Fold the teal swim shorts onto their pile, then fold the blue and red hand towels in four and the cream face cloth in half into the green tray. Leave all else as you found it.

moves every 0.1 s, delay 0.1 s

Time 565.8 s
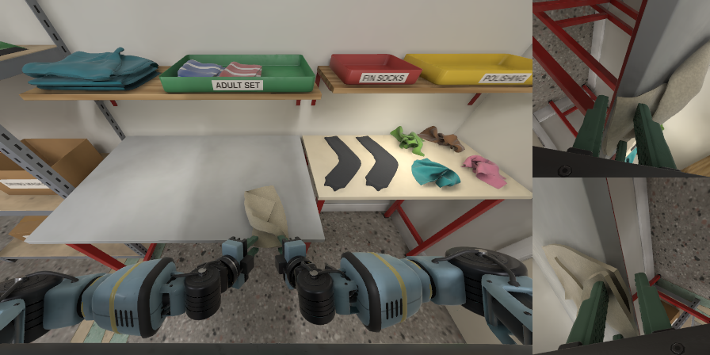C546 R514633312477562575503577437023e603590274 L494632311544556571497423563022e394594263 E500546

R500500500498500500492 L500499499499500500492
R500499500 L500498500
R501501500499500500497 L499499500499500501495
R501499501 L499498501
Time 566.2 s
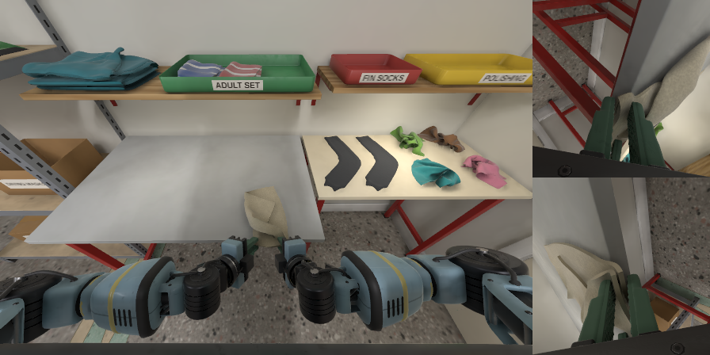C546 R514632312477563574503577436012e603589274 L494631310544556570497423564012e394594264 E500546

R501499501499500499494e499496504 L499498502499500500495
R500498502499500499494 L500498502
R500500501 L500500502
R501499502 L500499502
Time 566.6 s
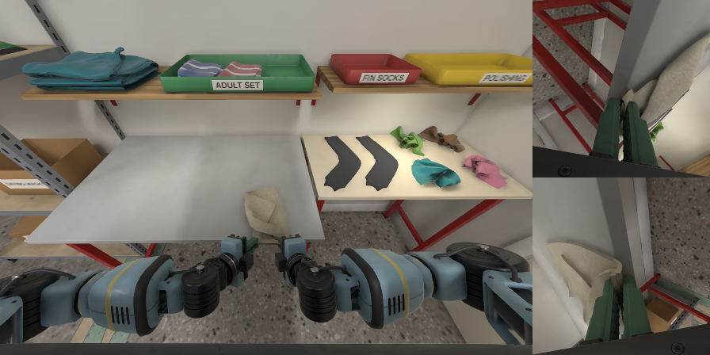C546 R514631312477563574504577436006e603588275 L494630311544557570497423564006e394593264 E500546

R501499502 L500499502
hold
R500500501500500500490
hold
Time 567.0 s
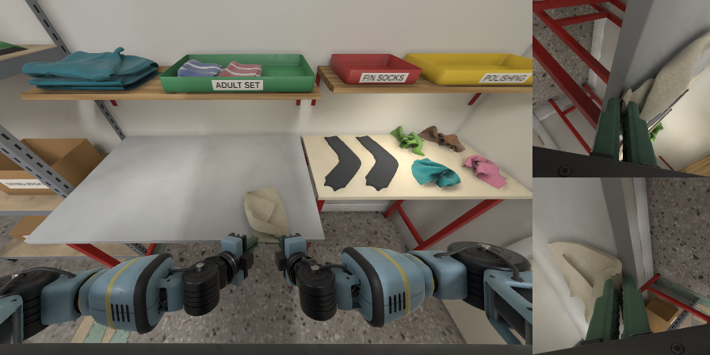C546 R514630312477563574504576436005e603588276 L494629311544557570497424564005e394593265 E500546

hold
R500493505 L500491505
R501483509 L500482509
R501477511 L500477511e500487512
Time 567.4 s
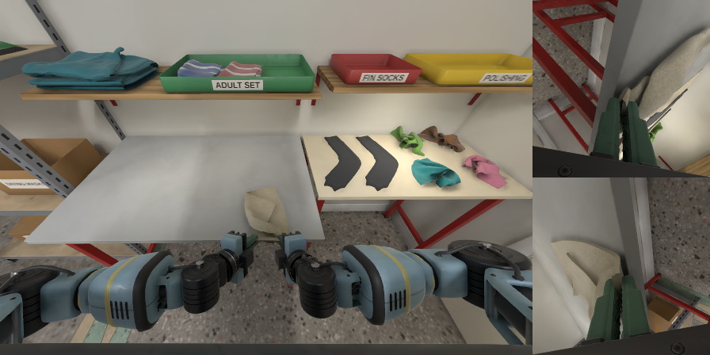C546 R514628314477563574504576436005e603587276 L494627312544557570497424564005e394592265 E500546

R500476511 L500476511e500486513
R500475512 L499475512e500486512
R500474512 L499474513e500486512
R500473513501501500500 L500472514501499500500e501485512
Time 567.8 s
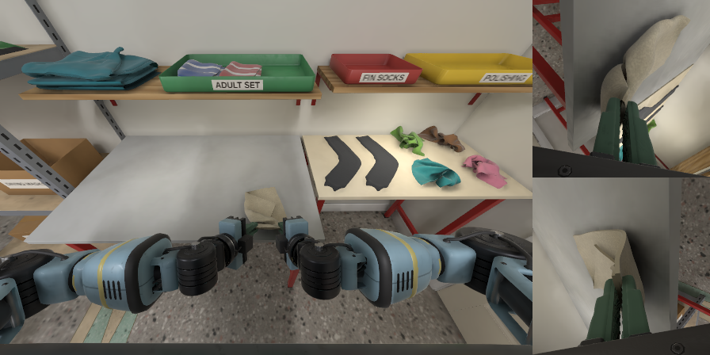C546 R514617318477563574504576435005e603581280 L494616317544557570497424564005e393586270 E500546

R501473514 L500472514e501484512
R501471515501500500500 L500471514501500500500
R500471515501500500500 L500471515501500500500
R500469516e499480510 L500469516501500500500
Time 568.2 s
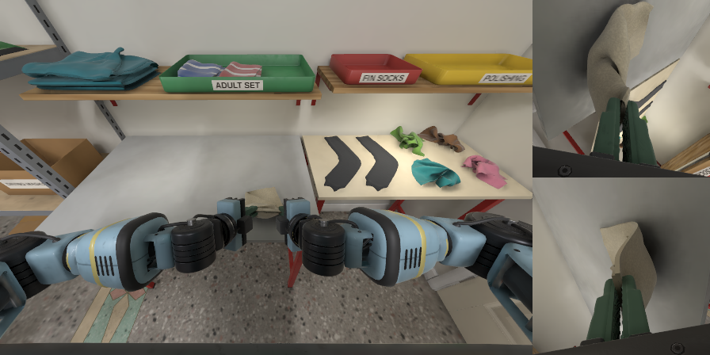C546 R514605325477563575503577436005e603575283 L494604323543556570497423563005e394580276 E500546

R500469517501500500500e500479510 L500468517501500500500
R500467517502500500500e499479509 L500467517501500500500
R500467517 L500467517501500500500
R500465517 L500465516501500500500
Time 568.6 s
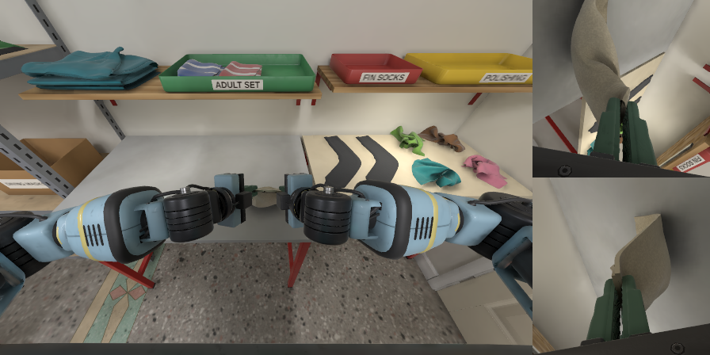C546 R514590332477561576503578438005e603566287 L494590331543555571497422562005e394571281 E500546

R500466516502500500500 L500465516502500500500
R501464516 L499464516
R500464516502500500500 L499463516502500500500e503476509
R500462516502500500500 L500462516
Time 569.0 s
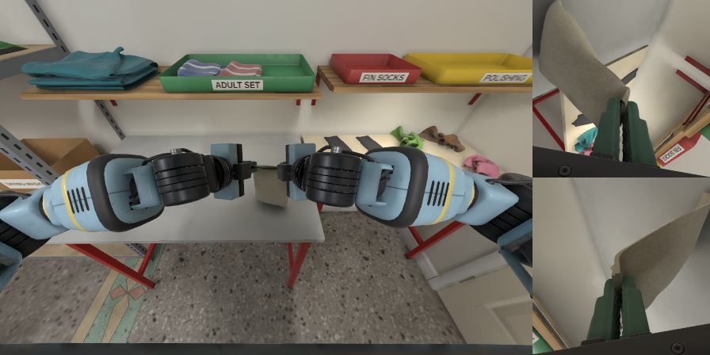C546 R514575339477560577503579439005e602558290 L494574337544554572497421561005e396563285 E500546

R500462516502500500500 L500462516502500500500
R500462516502500500500 L499462515
R499462515502500500500e496477504 L499462515502499500500
R499462515503500500500 L499461515
